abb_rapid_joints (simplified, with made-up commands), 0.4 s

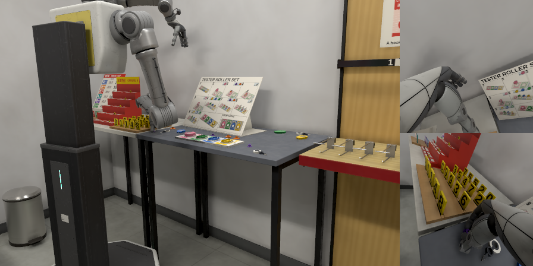R joints 8 12 -52 106 3 -65 32, 464 32 853, -7 13 -99, 88 48 0, 2, tips 18 38 123, 19 65 124, 6 47 80, -11 43 72. L joints 115 37 -89 78 -95 72 -112, 674 -40 1348, 0 0 -100, -100 0 0, 104, tips 9 10 133, 25 -112 135, 7 -113 135, -11 -113 131. Torso joints 891. Base. Camera -953 -1141 1196, 84 51 -19, 51 -86 -3
T_ROB_R: MoveAbsJ [8.4,12.4,-51.7,106.5,2.9,-64.7,32.1], v10, fine, tool0;
T_ROB_R: g_MoveTo 2.1;
T_ROB_R: Set_thumb [17.5,37.7,122.7];
T_ROB_R: Set_index [19.0,65.1,123.9];
T_ROB_R: Set_middle [6.4,46.9,80.4];
T_ROB_R: Set_ring [-10.6,43.3,71.8];
T_ROB_L: MoveAbsJ [114.5,36.8,-89.3,77.8,-94.6,71.9,-112.2], v10, fine, tool0;
T_ROB_L: g_MoveTo 103.7;
T_ROB_L: Set_thumb [8.8,9.9,133.1];
T_ROB_L: Set_index [24.9,-112.5,134.8];
T_ROB_L: Set_middle [6.5,-112.5,135.3];
T_ROB_L: Set_ring [-11.4,-113.3,131.3];
Set_torso [891.4];
Set_base [0.0,0.0,0.0];

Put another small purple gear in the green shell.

T_ROB_R: MoveAbsJ [8.7,12.5,-51.6,108.1,3.2,-66.7,32.1], v30, fine, tool0;
T_ROB_R: g_MoveTo 0.4;
T_ROB_R: Set_thumb [18.5,45.5,119.8];
T_ROB_R: Set_index [20.0,57.8,120.5];
T_ROB_R: Set_middle [6.4,46.9,76.4];
T_ROB_R: Set_ring [-10.6,43.3,69.3];
